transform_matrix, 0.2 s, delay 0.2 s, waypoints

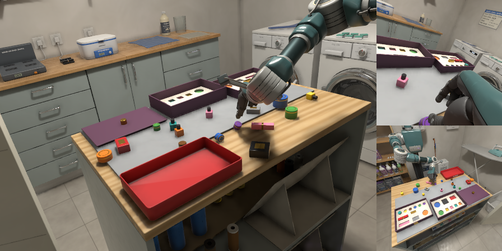R 508 109 66, 44 3 -90, 69 -64 32, 12, tips 15 28 125, 15 65 125, 7 44 74, -10 40 66, -22 39 60. Base. Camera -143 637 449, 79 -42 -45, -51 -85 -10
matrix: 0.569 0.693 0.443 0.508 0.765 -0.644 0.025 0.109 0.303 0.324 -0.896 0.066; gripper: 0.012; thumb: 0.015 0.028 0.125; index: 0.015 0.065 0.125; middle: 0.007 0.044 0.074; ring: -0.010 0.040 0.066; little: -0.022 0.039 0.060
base: 0.000 0.000 0.000

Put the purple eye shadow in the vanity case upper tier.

matrix: 0.572 0.689 0.445 0.502 0.761 -0.648 0.025 0.116 0.306 0.324 -0.895 0.059; gripper: 0.011; thumb: 0.015 0.028 0.124; middle: 0.006 0.044 0.074; ring: -0.010 0.040 0.065; little: -0.021 0.039 0.060
